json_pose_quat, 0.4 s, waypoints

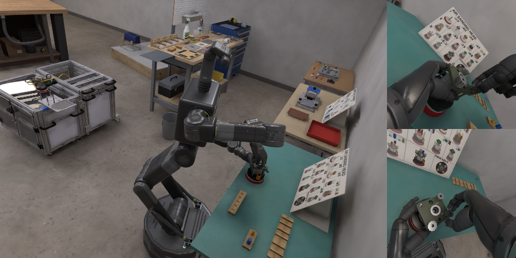R 364 -14 950, 0 0 -100, 69 -73 0, 25, tips 14 27 124, 23 67 125, 6 67 125, -10 40 66, -21 39 60. L 388 16 895, 33 -94 -9, -94 -33 1, 52, tips 9 -15 127, 28 -86 127, 2 -80 132, -13 -118 118, -30 -109 99. Base. Camera 105 -1127 1840, -9 82 -56, 97 21 14
{"right": {"position": [0.364, -0.014, 0.950], "rotation": [0.000, 0.929, 0.369, 0.000], "gripper": 0.025, "thumb": [0.014, 0.027, 0.124], "index": [0.023, 0.067, 0.125], "middle": [0.006, 0.067, 0.125], "ring": [-0.010, 0.040, 0.066], "little": [-0.021, 0.039, 0.060]}, "left": {"position": [0.388, 0.016, 0.895], "rotation": [0.395, 0.603, -0.423, 0.549], "gripper": 0.052, "thumb": [0.009, -0.015, 0.127], "index": [0.028, -0.086, 0.127], "middle": [0.002, -0.080, 0.132], "ring": [-0.013, -0.118, 0.118], "little": [-0.030, -0.109, 0.099]}, "base": [0.000, 0.000, 0.000]}

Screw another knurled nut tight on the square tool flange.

{"right": {"rotation": [0.001, 0.678, 0.735, -0.001], "thumb": [0.015, 0.028, 0.124], "index": [0.023, 0.066, 0.125], "little": [-0.021, 0.039, 0.059]}, "left": {"position": [0.388, 0.015, 0.895], "rotation": [0.392, 0.602, -0.427, 0.549], "gripper": 0.036, "thumb": [0.011, -0.046, 0.123], "index": [0.026, -0.067, 0.127], "middle": [0.002, -0.068, 0.129], "ring": [-0.014, -0.117, 0.118], "little": [-0.031, -0.110, 0.098]}}
